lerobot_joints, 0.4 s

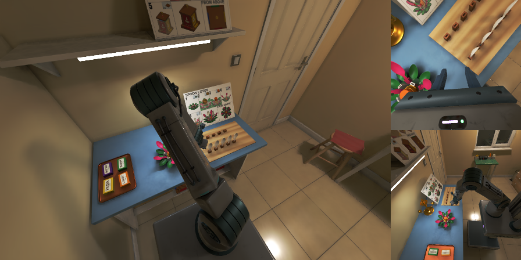R joints -22 42 -37 132 -45 -11 -93, 483 -130 916, 30 -29 -91, -70 -71 -1, 45. Torso joints 616. Base. Camera -3 117 1628, 63 -29 -72, -41 -91 0
{"j1.pos": -21.7, "j2.pos": 42.3, "j3.pos": -36.7, "j4.pos": 132.4, "j5.pos": -44.8, "j6.pos": -11.4, "j7.pos": -92.8, "grip.pos": 41, "t1.pos": 615.6, "forward.pos": 0.0, "left.pos": 0.0, "turn_left.pos": 0.0}

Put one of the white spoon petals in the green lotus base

{"j1.pos": -23.6, "j2.pos": 57.6, "j3.pos": -54.9, "j4.pos": 141.0, "j5.pos": -41.4, "j6.pos": -57.0, "j7.pos": -124.1, "grip.pos": 41, "t1.pos": 615.5, "forward.pos": 0.0, "left.pos": 0.0, "turn_left.pos": 0.0}
